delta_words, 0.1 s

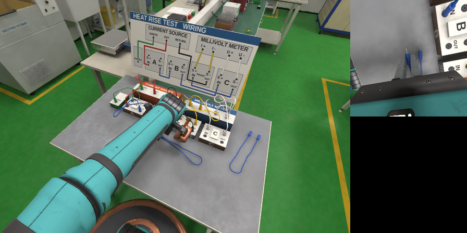R -73 622 419, -30 94 14, 42 0 91, 12. Camera 1484, 1 76 65, 100 -2 0

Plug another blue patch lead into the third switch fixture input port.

R right 9 up 36 away 2 tipnear 3 ccw 4 tipright 7 close 12
